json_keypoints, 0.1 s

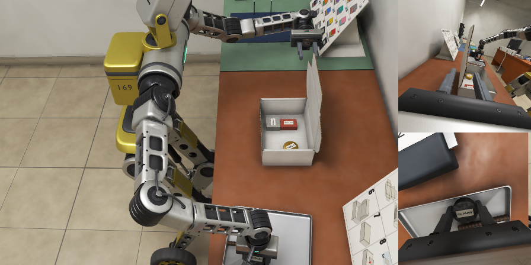R 329 -479 16, 0 0 -100, -99 12 0, 51. L 519 229 201, 1 -100 -9, -100 -1 -1, 40. Base. Camera 298 -1066 1221, -11 67 -74, 99 8 -7
{"right": {"points": [329.3, -479.4, 136.3, 364.4, -483.1, 16.2, 294.2, -474.6, 16.3]}, "left": {"points": [518.0, 348.2, 211.6, 488.7, 228.4, 201.1, 549.1, 228.8, 201.7]}, "base": [0.0, 0.0, 0.000]}

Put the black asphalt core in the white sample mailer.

{"right": {"points": [328.9, -478.8, 141.2, 359.0, -481.9, 21.1, 298.2, -474.6, 21.4]}, "left": {"points": [517.9, 348.1, 211.3, 488.5, 228.4, 200.8, 549.0, 228.8, 201.5]}}
